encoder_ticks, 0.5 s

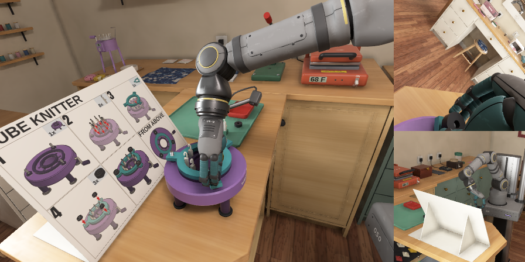R joints 30 30 19 80 28 78 -104, 503 -23 121, 1 0 -100, 12 99 0, 19, tips 15 23 104, 17 54 105, 3 55 105. Torso joints 539. Base. Camera 439 299 425, 23 -82 -52, -97 -20 -11
2385,2385,2259,2953,2372,2932,867,19,15,23,104,17,54,105,3,55,105,539,0,0,2048

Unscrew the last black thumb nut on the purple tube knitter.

2355,2491,2282,2795,2290,3096,751,4,12,42,98,17,44,102,4,50,103,539,0,0,2048
